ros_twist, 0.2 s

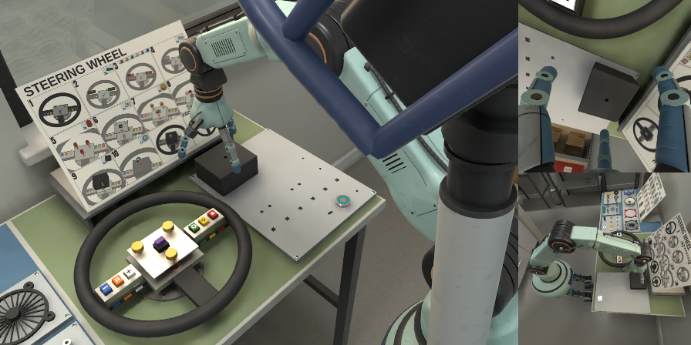R 576 -57 120, 0 0 -100, 97 -22 0, 142, tips 0 -82 147, 71 41 147, -72 41 147. Base. Camera -84 494 823, 51 -53 -68, -75 -66 -5

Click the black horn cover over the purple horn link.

twist: {linear: {x: 0.033, y: -0.091, z: -0.035}, angular: {x: 0.02, y: 0.00, z: 0.44}}
gripper: {position: 0.142}
thumb: {thumb_x: 0.000, thumb_y: 0.000, thumb_z: 0.000}
index: {index_x: 0.000, index_y: 0.000, index_z: 0.000}
middle: {middle_x: 0.000, middle_y: 0.000, middle_z: 0.000}
cmd_vel: {linear: {x: 0.000, y: 0.000}, angular: {z: 0.00}}
